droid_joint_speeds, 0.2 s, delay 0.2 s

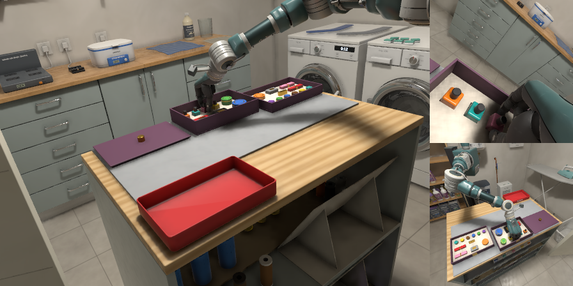R joints 91 75 -118 76 -128 50 -96, 528 -606 41, 3 -4 -100, 51 -86 5, 12, tips 15 28 124, 16 64 125, 7 45 62, -10 43 56, -22 42 51. Torso joints 726. Base. Camera 514 498 449, 0 -89 -45, -99 6 -10

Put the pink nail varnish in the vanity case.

[0.11, 0.07, 0.06, 0.08, 0.03, 0.13, -0.12, 0.84, 0.000, 0.000, 0.000, 0.000, 0.000, 0.000, 0.000, 0.000, 0.000, 0.000, 0.000, 0.000, 0.000, 0.000, 0.000, 0.000, 0.000, 0.000, 0.00]
